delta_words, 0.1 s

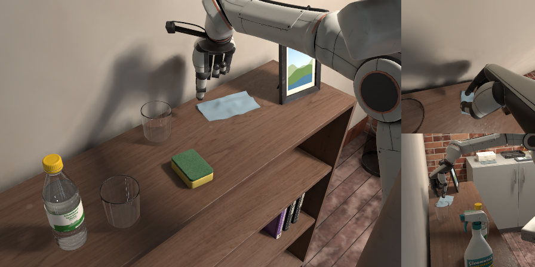R 17 592 949, -8 99 -11, -1 11 99, 7, tips 21 46 176, 22 87 178, 9 62 106, -14 57 94, -31 55 84. Camera 1631, 2 62 79, 100 -3 0

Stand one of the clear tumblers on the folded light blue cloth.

R left 13 up 32 near 41 tipaway 1 cw 1 tipright 1 open 1t500500500i499500500m500500500r500500500l500500500
